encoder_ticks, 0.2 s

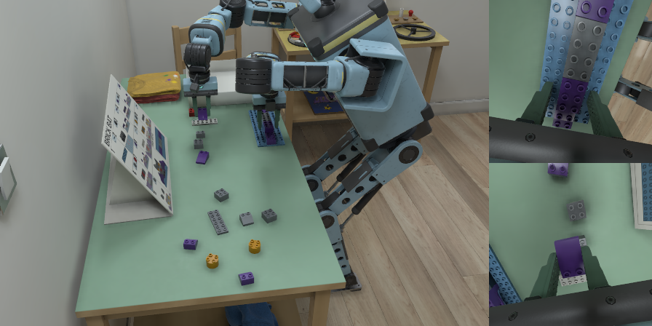R joints 131 5 -104 76 103 -80 -21, 540 22 109, 0 0 -100, 100 -1 0, 31. L joints 132 14 -111 129 -95 69 24, 312 28 46, 1 -1 -100, -100 1 -1, 48. Torso joints 344. Base. Camera 559 1457 893, -9 -81 -57, -99 12 -1
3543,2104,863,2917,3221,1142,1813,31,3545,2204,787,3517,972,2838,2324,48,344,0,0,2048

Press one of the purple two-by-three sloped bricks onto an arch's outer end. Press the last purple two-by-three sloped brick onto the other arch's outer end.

3543,2103,863,2917,3221,1142,1813,0,3571,2227,817,3528,1015,2854,2302,48,344,0,0,2048
